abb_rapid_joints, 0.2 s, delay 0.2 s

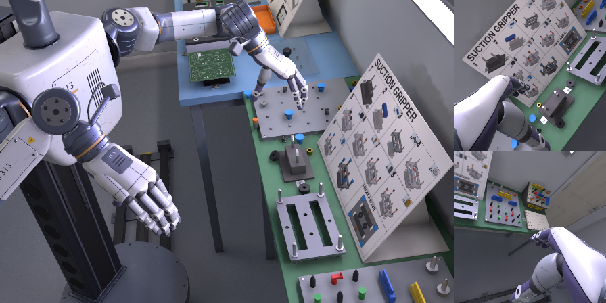R joints 89 63 -55 123 76 -99 54, 478 -262 1128, 0 0 -100, 100 0 0, 96, tips 15 -12 123, 21 106 124, 4 106 125, -13 107 122, -28 104 102. L joints 58 60 -41 125 59 -97 62, 497 263 1011, -5 -9 -99, -98 -18 7, 96, tips 15 12 123, 21 -106 124, 4 -106 125, -13 -107 122, -28 -104 102. Torso joints 656. Base. Camera 934 -709 1754, -40 65 -64, 89 45 -10
T_ROB_R: MoveAbsJ [88.9,63.1,-54.7,123.0,76.5,-99.1,53.7], vmax, fine, tool0;
T_ROB_R: g_MoveTo 96.0;
T_ROB_R: Set_thumb [15.0,-12.0,123.1];
T_ROB_R: Set_index [21.1,105.7,124.2];
T_ROB_R: Set_middle [4.0,106.2,125.3];
T_ROB_R: Set_ring [-12.5,106.7,121.6];
T_ROB_R: Set_little [-28.1,104.4,102.2];
T_ROB_L: MoveAbsJ [58.1,59.8,-40.9,125.1,59.5,-97.3,61.8], vmax, fine, tool0;
T_ROB_L: g_MoveTo 96.0;
T_ROB_L: Set_thumb [15.0,12.0,123.1];
T_ROB_L: Set_index [21.1,-105.7,124.2];
T_ROB_L: Set_middle [4.0,-106.2,125.3];
T_ROB_L: Set_ring [-12.6,-106.9,121.5];
T_ROB_L: Set_little [-28.2,-104.4,102.2];
Set_torso [656.0];
Set_base [0.0,0.0,0.0];

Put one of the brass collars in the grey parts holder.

T_ROB_R: Set_index [21.1,105.6,124.3];
T_ROB_R: Set_middle [3.9,106.2,125.3];
T_ROB_R: Set_ring [-12.6,106.7,121.6];
T_ROB_L: MoveAbsJ [68.0,58.0,-57.7,124.8,54.5,-94.4,69.0], vmax, fine, tool0;
Set_base [0.0,-0.1,0.0];
